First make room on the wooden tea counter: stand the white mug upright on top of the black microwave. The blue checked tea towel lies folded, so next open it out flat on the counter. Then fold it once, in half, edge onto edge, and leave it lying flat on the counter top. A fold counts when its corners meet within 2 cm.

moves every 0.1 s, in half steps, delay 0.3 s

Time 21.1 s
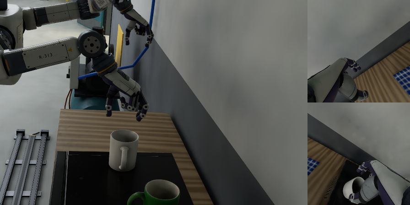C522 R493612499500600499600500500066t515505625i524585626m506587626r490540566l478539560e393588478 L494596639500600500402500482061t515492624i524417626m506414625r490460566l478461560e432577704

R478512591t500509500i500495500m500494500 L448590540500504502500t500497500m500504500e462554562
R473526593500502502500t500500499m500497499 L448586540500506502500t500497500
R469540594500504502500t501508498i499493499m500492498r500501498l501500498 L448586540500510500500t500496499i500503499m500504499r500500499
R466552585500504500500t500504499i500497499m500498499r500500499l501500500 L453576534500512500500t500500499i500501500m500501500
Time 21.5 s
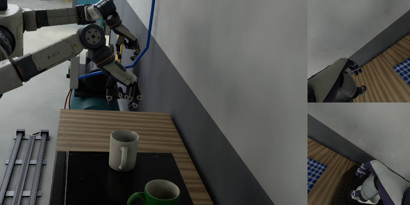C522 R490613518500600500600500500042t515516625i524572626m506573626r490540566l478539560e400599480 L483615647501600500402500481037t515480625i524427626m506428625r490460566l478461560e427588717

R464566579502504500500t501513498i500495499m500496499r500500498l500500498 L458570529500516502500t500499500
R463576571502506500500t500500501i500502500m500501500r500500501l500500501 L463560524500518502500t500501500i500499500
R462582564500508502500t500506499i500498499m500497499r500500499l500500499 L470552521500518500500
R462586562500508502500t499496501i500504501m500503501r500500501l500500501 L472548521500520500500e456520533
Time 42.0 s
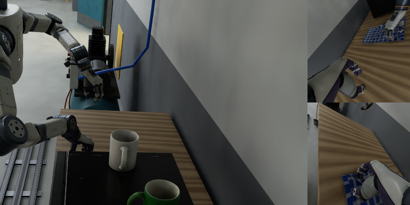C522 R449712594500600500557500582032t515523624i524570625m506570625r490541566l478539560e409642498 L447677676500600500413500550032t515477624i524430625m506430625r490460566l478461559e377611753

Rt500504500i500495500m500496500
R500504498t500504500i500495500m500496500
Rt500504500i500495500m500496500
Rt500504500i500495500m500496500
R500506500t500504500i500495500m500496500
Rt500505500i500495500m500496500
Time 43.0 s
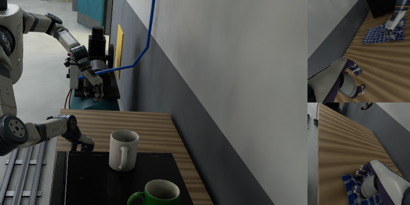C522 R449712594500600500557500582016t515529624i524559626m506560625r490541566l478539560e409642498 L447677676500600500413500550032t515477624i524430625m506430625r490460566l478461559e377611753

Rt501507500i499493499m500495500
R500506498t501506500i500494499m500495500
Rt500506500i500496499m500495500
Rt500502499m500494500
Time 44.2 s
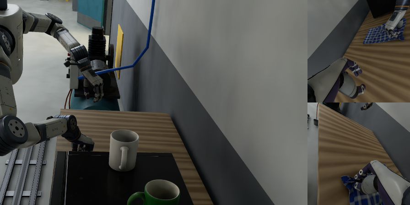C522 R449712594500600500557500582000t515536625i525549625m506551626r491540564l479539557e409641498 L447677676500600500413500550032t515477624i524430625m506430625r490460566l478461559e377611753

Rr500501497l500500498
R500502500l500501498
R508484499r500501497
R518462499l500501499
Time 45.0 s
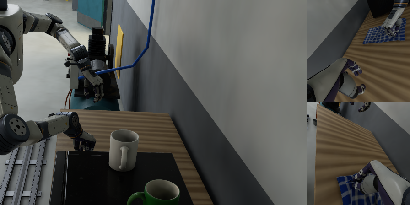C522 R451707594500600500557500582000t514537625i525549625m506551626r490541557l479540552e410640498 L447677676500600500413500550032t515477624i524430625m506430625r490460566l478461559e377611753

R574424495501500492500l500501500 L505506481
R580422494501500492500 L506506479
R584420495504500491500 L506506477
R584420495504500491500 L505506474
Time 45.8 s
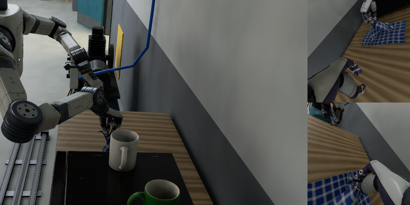C522 R477678592508600502557494582000t514537625i525549625m506551626r489543556l478542551e421628498 L448679669500600500413500550032t515477624i524430625m506430625r490460566l478461559e383615750

R577464500502502490500 L496526387e579558435
R569474500501500492500 L494526387e576556426
R565480501501500492500 L492526387e570558417
R564480503501500492500 L490526384e563560410
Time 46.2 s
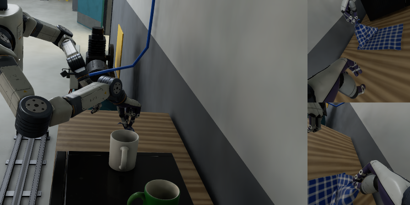C522 R495665591515599503556489582000t514537625i525548625m506551626r489543556l478542551e428625502 L448682655500600500413500550032t515477624i524430625m506430625r490460566l478461559e393623743

R562480503501500492500 L492526385e558556403
R560480503501500492500 L494526385e550550399
R553484501501500492500 L498532386500502500500e543546398
R538488501 L503538391498506500500e534538402
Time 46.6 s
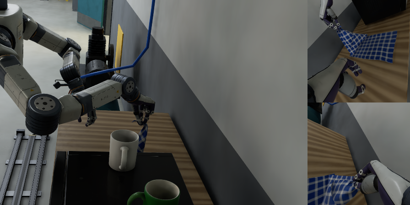C522 R510659591521598504556485582000t514537625i525548625m506551626r489543556l478542551e434625507 L446688629500600500413500550032t515477624i524430625m506430625r490460566l478461559e407635726

R522492500501500496500 L508544400498508500500
L513544413498510500500
L512536433500510500500
L511526451
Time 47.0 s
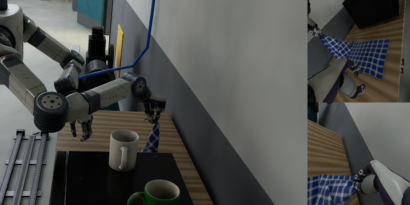C522 R520656591524597504555483582000t514537625i525548625m506551626r489543556l478542551e438625512 L445695606499600500415500552032t515477624i524430625m506430625r490460566l478461559e416645705

R500500500 L507514475498504498500
hold
L500500502
hold
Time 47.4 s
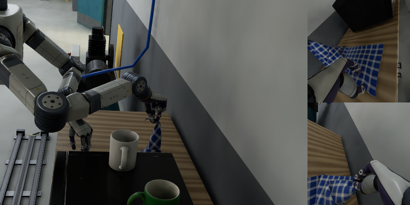C522 R521656591525597504555482582000t514537625i525548625m506551626r489543556l478542551e439625512 L447702593499600500417499556032t515477624i524430625m506430625r490460566l478461559e418649691

hold
R500500500
hold
hold
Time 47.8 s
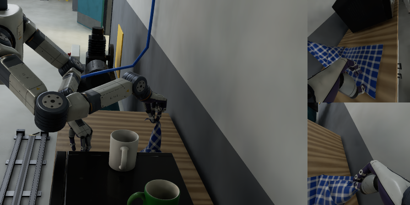C522 R521656591525597504555482582000t514537625i525548625m506551626r489543556l478542551e439625512 L447702593500600500418500557032t515477624i524430625m506430625r490460566l478461559e418649690

hold
L498502500
L491514503
L485526505e491508503
L483532505
L487530504
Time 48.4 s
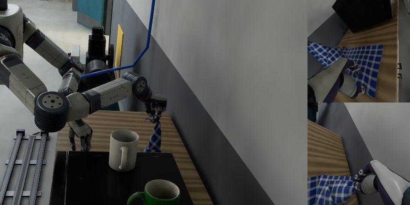C522 R521656591525597504555482582000t514537625i525548625m506551626r489543556l478542551e439625512 L447702593500600499418500557032t515477624i524430625m506430625r490460566l478461559e418649690

L491526503
L496522501
L500512500
hold
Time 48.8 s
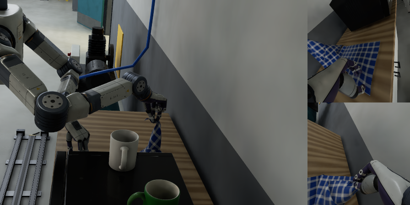C522 R521656591525597504555482582000t514537625i525548625m506551626r489543556l478542551e439625512 L444708594500600500418500557032t515477624i524430625m506430625r490460566l478461559e416651691

L500500500
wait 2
L500502500
L500504500
L500506500
L500506500
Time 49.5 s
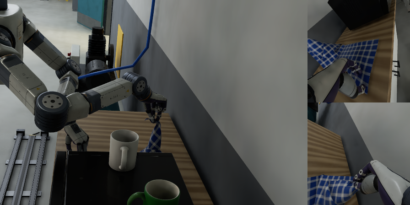C522 R521656591525597504555482582000t514537625i525548625m506551626r489543556l478542551e439625512 L444711594500600500418500557032t515477624i524430625m506430625r490460566l478461559e415653691

L500506500
L500506500t500500501
Lm501499500
hold
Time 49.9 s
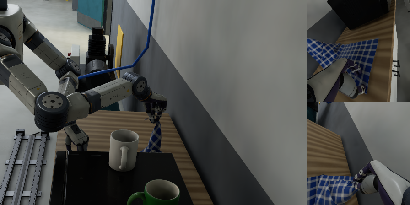C522 R521656591525597504555482582000t514537625i525548625m506551626r489543556l478542551e439625512 L444712594500600499418500557032t515477624i524430625m506430625r490460566l478461559e414653691

hold
Lt500494500i500504500m500505500
hold
Lm500505500
L500506502t501494500i500504501m500505500
Lm500505500
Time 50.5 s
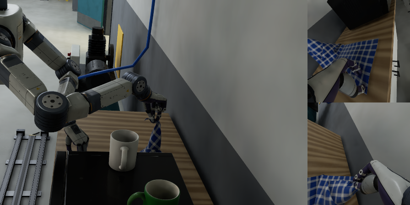C522 R521656591525597504555482582000t514537625i525548625m506551626r489543556l478542551e439625512 L444712594500600500418500557032t515477625i524430625m507429625r490460566l478461559e414653691

Lt501495500i500505500m500506500
Lt500495500i500507500m500506500
L500504500t500494500i500507500m500506500
Lt500494500i500507500m500506500
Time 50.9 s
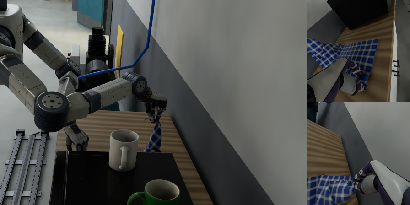C522 R521656591525597504555482582000t514537625i525548625m506551626r489543556l478542551e439625512 L444712594500600500418500557020t515471625i524435626m507436626r490460566l478461559e414653691

L500506500t500494499i500508499m500506499
Lt500494499i500508499m500507499
L500506502t500494500i499507499m500507500
Lt500499500i499506499
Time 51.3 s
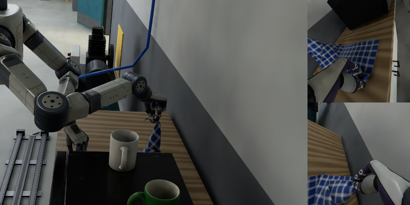C522 R521656591525597504555482582000t514537625i525548625m506551626r489543556l478542551e439625512 L444712594500600499418500557006t515465625i524443626m507444626r490460566l478461559e414653691

Lt501493498m499505498
L500508502502498502500t501485495i498508497m498508495r500499498l501499498
L500506502t502478492i496510496m498511494r500500497
Lt502477492i496511496r500500497l501499497
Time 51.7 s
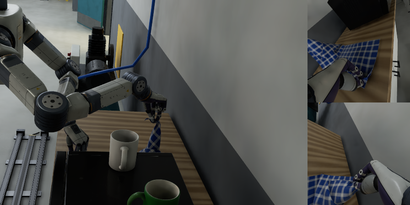C522 R521656591525597504555482582000t514537625i525548625m506551626r489543556l478542551e439625512 L444712593500600499418501557000t515463626i525449626m507448627r490460566l478461559e414653691

L500506502500500500500r500500497
Lr500500497l500500498
Lr500500497l500500498
Lr500500497l500500498
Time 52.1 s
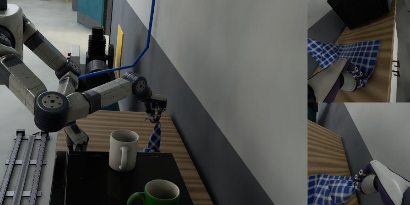C522 R521656591525597504555482582000t514537625i525548625m506551626r489543556l478542551e439625512 L444712593500600500417500556000t514463625i524450626m506449626r490460563l479460557e414653690

Lr500499497l500499498
R502494498 L503494505l500499498
R506484499 L507472507r500499498l500499498
R511472498 L514448511r500499498l500499498
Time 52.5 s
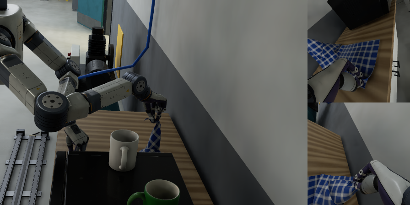C522 R521656591525597504555482582000t514537625i525548625m506551626r489543556l478542551e439625512 L444712593500600500418500557000t514463625i525451625m506449627r490460560l479460554e414653690

R513466498 L518432513
R515464497501500496500 L524426523501500496500r499499499e524460523
R515464495501498494500 L530426536501500492500r499498499e524454535
R518464493502498490500 L540426552504500489500e518454546
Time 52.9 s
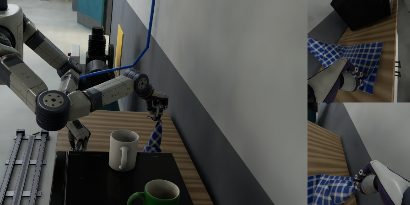C522 R522652591525597504555482582000t514537625i525548625m506551626r489543556l478542551e439624512 L446705595500600500417500556000t514463625i525451625m506449627r490459556l478458551e416651692

R519466493500496488500e503486494 L544428561504500487500e511454555
R519466493500496486500 L547428567502500486500
R520464491501496484500 L549428570503500484500
R520466491501498484500 L551428570505500485500
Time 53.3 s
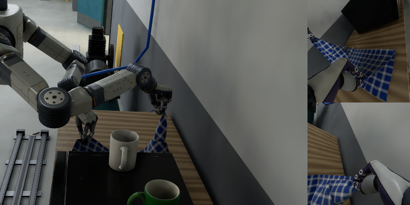C522 R526645590530595505553479582000t514537625i525548625m506551626r489543556l478542551e441621513 L453690603506600501418504557000t514463625i525451625m506449627r490457556l478458551e420643699

R520466491500498486500 L549430568505500485500
R520466491502496486500 L549428570503500484500
R519466493503496484500 L549428570503500484500e488444555
R519466493501496484500 L551428570505500485500
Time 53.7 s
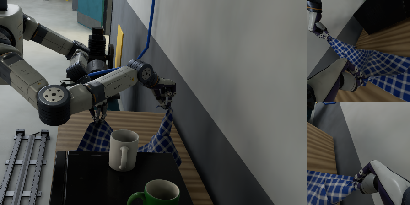C522 R530638588540592506548473583000t514537625i525548625m506551626r489543556l478542551e441619512 L464675617517598503419512557000t514463625i525451625m506449627r490457556l478458551e421633710

R519466493501496484500 L549428570505500485500
R520466491500496486500 L549428570505500483500
R520466491500496486500 L549428570503500482500
R519466493500496486500 L551430570503500484500
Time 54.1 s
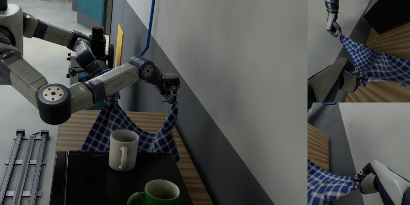C522 R534632587548587508544468584000t514537625i525548625m506551626r489543556l478542551e441618511 L473662629527596505420519557000t514463625i525451625m506449627r490457556l478458551e419622721

R521468494502498486500 L550432572503500484500
R523468494501498484500 L552434572505500483500e473456536
R523470496500496486500 L552438574505502483500
R523470496500496486500 L553440577505502483500
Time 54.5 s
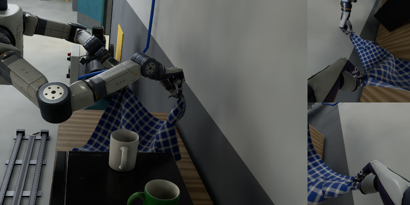C522 R539624585557581510537463585000t514537625i525548625m506551626r489543556l478542551e441617512 L485645645539592507423528558000t514463625i525451625m506449627r490457556l478458551e414614730

R525472498500496486500 L553444579505502483500
R527472499499498486500 L555446579505502483500
R526474501498496487500 L557452581505502483500
R528474501498496487500 L559454582507502481500
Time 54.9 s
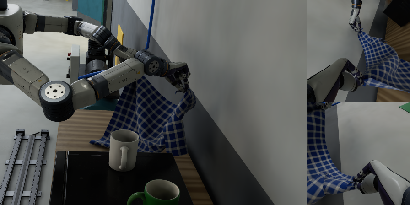C522 R544617584565575512531460586000t514537625i525548625m506551626r489543556l478542551e443616513 L497632660550586510428535560000t514463625i524451625m506449627r490457556l478458551e408606737

R528474503498496487500 L556456583507504481500
R528474503498498487500 L558454584507504481500
R528476501498498487500 L558456584507504481500e493470507
R528476503498496487500 L559456582507504481500
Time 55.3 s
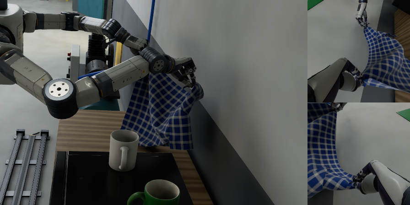C522 R549612584570570513526458587000t514537625i525548625m506551626r489543556l478542551e445615516 L507624674559580512433540562000t514463625i524451625m506449627r490457556l478458551e404602741

R528476503498496487500 L557456581507504481500
R528476501498498487500 L557458579505502481500
R526476501498498487500 L553460577505502483500
R526478503500496490500 L552460574507502483500e519492487
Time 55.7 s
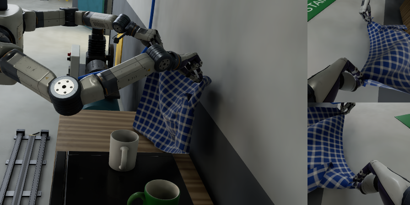C522 R556606584576563513519458588000t514537625i525548625m506551626r489543556l478542551e448614520 L522613693571570514441546567000t514463625i524451625m506449627r490457556l478458551e402596743

R524478502500496490500e513488521 L550458574507502483500e526530482
R522480502500498490500 L545468565507504485500
R518482501497498491500 L537476553504502489500
R512492500 L524484535504502491500
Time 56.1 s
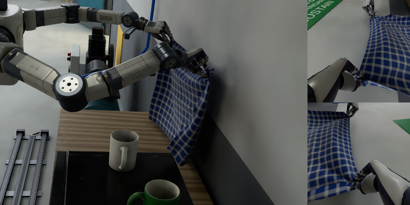C522 R561602585581557515514457589000t514537625i525548625m506551626r489543556l478542551e451612525 L533604709579560515448550569000t514463625i524451625m506449627r490457556l478458551e405591741

R506494499500500498500 L511488516
L501496506
hold
hold
